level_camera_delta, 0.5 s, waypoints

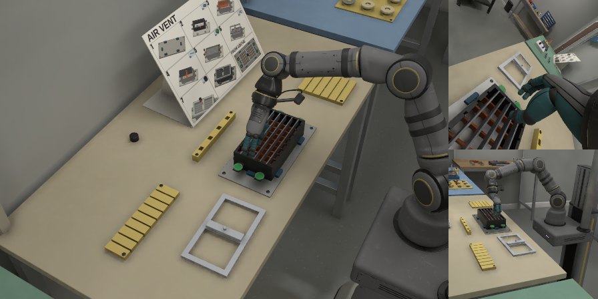R 62 969 960, -6 100 0, -50 -3 -87, 36, tips 13 15 104, 20 63 105, 5 64 106. Base. Camera 1922, -1 71 70, 100 2 0

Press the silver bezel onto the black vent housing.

R431507312500497493501t500499500i500500500m500500500 B500500500
